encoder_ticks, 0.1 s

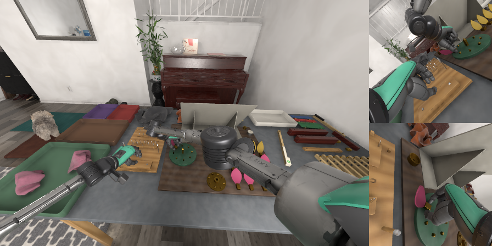R joints 74 0 -96 35 45 -88 97, 600 -137 43, -17 -15 -97, 55 -84 4, 10, tips 15 30 123, 16 66 125, 7 44 65, -10 42 57, -22 41 51. L joints 44 47 -67 98 30 -21 29, 545 75 80, 34 -25 -91, -72 55 -42, 15, tips 15 -31 125, 21 -62 126, 4 -62 126, -12 -62 122, -28 -65 109. Torso joints 321. Base. Camera 109 -27 592, 76 -25 -60, -30 -95 2
2886,2044,959,2442,2560,1047,3153,10,15,30,123,16,66,125,7,44,65,-10,42,57,-22,41,51,2551,2577,1289,3166,2390,1808,2381,15,15,-31,125,21,-62,126,4,-62,126,-12,-62,122,-28,-65,109,321,0,0,2048

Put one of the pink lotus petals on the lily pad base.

2885,2043,959,2442,2560,1047,3154,22,15,19,124,15,69,125,7,42,70,-10,41,61,-21,39,56,2551,2577,1288,3166,2391,1808,2380,15,15,-32,125,21,-62,126,4,-62,125,-12,-62,122,-28,-64,109,320,0,0,2048
